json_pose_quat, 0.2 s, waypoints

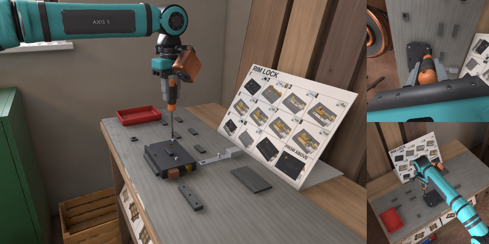R 749 39 213, 0 0 -100, 94 33 0, 33. Camera 464 -708 478, 37 84 -41, 92 -40 0
{"arm": {"position": [0.749, 0.039, 0.213], "rotation": [0.002, 0.577, 0.817, 0.001], "gripper": 0.033}}

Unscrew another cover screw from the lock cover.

{"arm": {"position": [0.751, 0.038, 0.212], "rotation": [-0.002, 0.777, 0.629, -0.001], "gripper": 0.023}}
